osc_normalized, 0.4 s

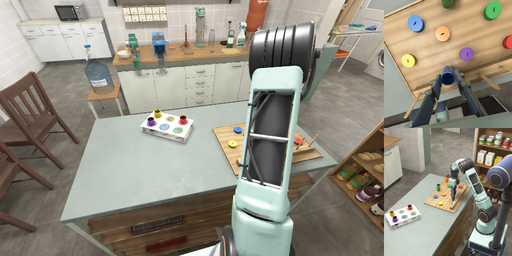R 431 -331 82, -1 0 -100, -8 -100 0, 37. Base. Camera 1 116 643, 72 -17 -67, -23 -97 0

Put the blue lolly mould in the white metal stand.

[0.064, 0.111, 0.110, 0.000, 0.000, 0.000, 0.59, 0.000, 0.000, 0.000]
